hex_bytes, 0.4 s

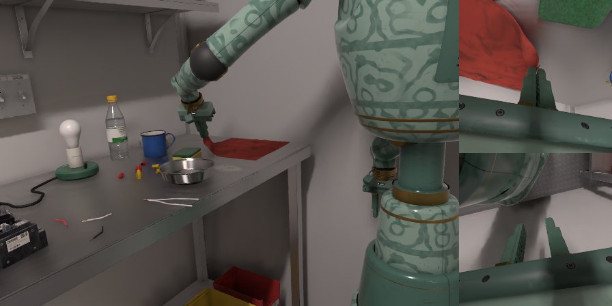R 443 500 1093, 0 100 -1, -80 1 60, 30. L -103 245 1274, 17 87 47, -93 -1 36, 2. Camera 1212, -2 24 97, 100 7 0

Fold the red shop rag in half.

800800800800800800B9763C4C16C0800800800FED
